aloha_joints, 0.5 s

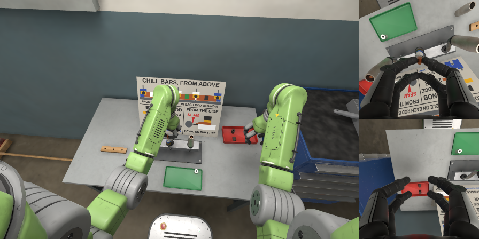R joints 13 -24 86 52 119 149 16, 463 -284 1042, 0 0 -100, -1 100 0, 35, tips 18 -26 146, 18 26 146, -18 26 146, -18 -25 146. L joints -15 -9 60 59 125 142 30, 493 86 983, 0 0 -100, 33 94 0, 8, tips 18 13 145, 18 -11 145, -18 -5 143, -18 6 143. Torso joints 823. Base. Head 5 55. Camera 104 5 1659, 57 5 -82, 9 -100 0
[-0.262, -0.161, 1.047, 1.034, 2.180, 2.473, 0.528, 0.06, 0.018, 0.013, 0.145, 0.018, -0.011, 0.145, -0.018, -0.005, 0.143, -0.018, 0.006, 0.143, 0.222, -0.421, 1.495, 0.903, 2.080, 2.601, 0.278, 0.28, 0.018, -0.026, 0.146, 0.018, 0.026, 0.146, -0.018, 0.026, 0.146, -0.018, -0.025, 0.146, 0.823, 0.000, 0.000, 0.000, 0.086, 0.959]

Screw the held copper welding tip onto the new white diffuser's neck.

[-0.278, -0.189, 1.113, 0.976, 2.203, 2.442, 0.176, 0.00, 0.018, -0.001, 0.139, 0.018, 0.008, 0.136, -0.018, 0.006, 0.137, -0.018, -0.006, 0.137, 0.222, -0.421, 1.494, 0.903, 2.080, 2.600, 0.278, 0.28, 0.018, -0.026, 0.146, 0.018, 0.026, 0.146, -0.018, 0.026, 0.146, -0.018, -0.025, 0.146, 0.823, 0.000, 0.000, 0.000, 0.087, 0.959]
